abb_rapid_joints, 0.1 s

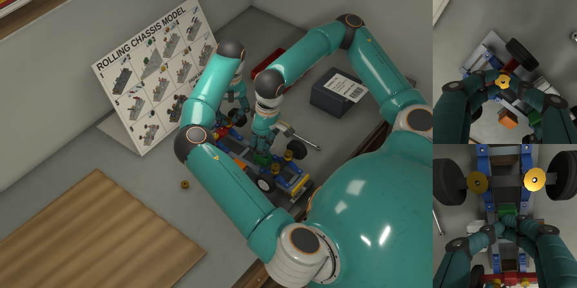R joints 119 54 -73 119 104 -90 -3, 391 -56 107, 0 0 -100, -8 100 0, 0, tips 0 -9 143, 12 3 143, -12 3 143. L joints 123 25 -75 67 -81 95 -66, 530 -72 117, 1 0 -100, -70 -71 0, 11, tips 0 14 145, 12 -15 146, -12 -12 146. Torso joints 404. Base. Camera -257 808 1315, 46 -49 -74, -73 -68 -1
T_ROB_R: MoveAbsJ [119.2,53.7,-73.1,118.8,104.1,-89.7,-2.6], vmax, fine, tool0;
T_ROB_R: g_MoveTo 0.0;
T_ROB_R: Set_thumb [0.0,-8.8,143.4];
T_ROB_R: Set_index [11.5,3.2,143.1];
T_ROB_R: Set_middle [-11.5,3.1,143.1];
T_ROB_L: MoveAbsJ [123.4,25.0,-74.7,66.6,-81.1,94.7,-65.7], vmax, fine, tool0;
T_ROB_L: g_MoveTo 11.0;
T_ROB_L: Set_thumb [0.0,14.2,144.7];
T_ROB_L: Set_index [11.5,-15.2,146.3];
T_ROB_L: Set_middle [-11.5,-12.4,146.2];
Set_torso [404.4];
Set_base [0.0,0.0,0.0];

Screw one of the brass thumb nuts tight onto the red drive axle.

T_ROB_R: MoveAbsJ [118.6,53.4,-73.5,118.9,103.5,-89.0,-2.6], vmax, fine, tool0;
T_ROB_R: Set_thumb [0.0,-3.7,141.4];
T_ROB_R: Set_index [11.5,4.7,144.1];
T_ROB_R: Set_middle [-11.5,4.6,144.2];
T_ROB_L: MoveAbsJ [122.8,25.0,-73.2,66.4,-81.9,95.6,-93.7], vmax, fine, tool0;
T_ROB_L: g_MoveTo 0.5;
T_ROB_L: Set_thumb [0.0,-10.9,131.6];
T_ROB_L: Set_index [11.5,6.8,136.2];
T_ROB_L: Set_middle [-11.5,6.5,137.2];
Set_base [0.1,-0.2,0.0];
